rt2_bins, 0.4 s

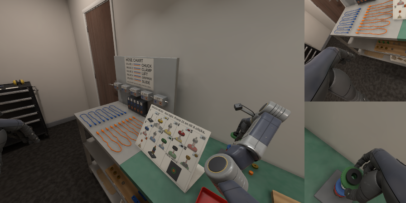R 625 -507 191, 15 20 -97, 79 -61 0, 33, tips 15 14 124, 15 79 125, 7 45 63, -10 42 56, -22 42 51. L 429 341 332, 0 0 -100, -100 0 0, 96, tips 15 12 123, 21 -106 124, 4 -106 125, -13 -107 122, -28 -104 102. Base. Camera 127 -8 595, 93 -9 -37, -9 -100 0

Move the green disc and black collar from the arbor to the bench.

0 104 103 138 128 128 128 207 128 128 128 128 128 128 128 128 128 128 128 128 128 128 128 128 128 128 128 128 128 0 128 128 128 128 128 128 128 128 128 128 128 128 128 128 128 128 128 128
